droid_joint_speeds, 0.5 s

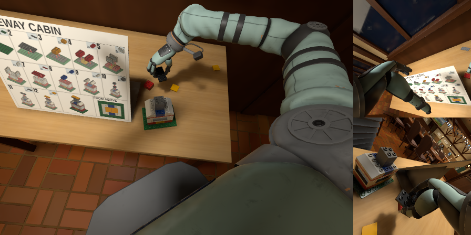R joints 61 71 -57 100 124 -63 -33, 501 -216 812, 1 0 -100, 16 99 0, 27, tips 13 19 105, 18 58 106, 3 58 105. L joints 151 49 -94 100 132 -95 109, 468 3 1178, 0 0 -100, -100 0 0, 81, tips 13 10 103, 18 -89 104, 3 -90 105. Torso joints 176. Base. Head -30 55. Camera 161 -38 1269, 31 -29 -91, -49 -87 11

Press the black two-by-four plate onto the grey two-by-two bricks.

[0.08, 0.00, 0.05, -0.01, 0.44, -0.55, -0.39, 0.85, -0.002, 0.001, -0.002, 0.000, 0.000, 0.000, 0.000, -0.003, -0.002, 0.00, 0.00, 0.00, 0.00, 0.00, 0.00, 0.00, 0.00, 0.000, 0.000, 0.000, 0.000, 0.000, 0.000, 0.000, 0.000, 0.000, 0.000, 0.000, 0.000, 0.000, 0.00, 0.00]
